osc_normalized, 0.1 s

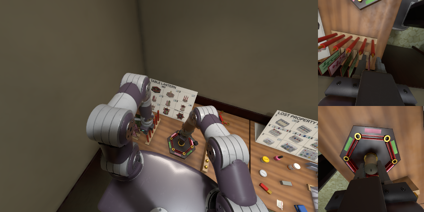R 396 1 886, 0 0 -100, 97 -26 0, 37. L 315 251 1014, 0 9 -100, -100 0 0, 28. Base. Camera 9 30 1820, 53 23 -81, 39 -92 0

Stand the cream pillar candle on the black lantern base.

[0.000, 0.000, 0.000, 0.000, 0.000, 0.000, 0.43, 0.000, 0.000, 0.000, 0.000, 0.000, 0.000, 0.39, 0.000, 0.000, 0.000]
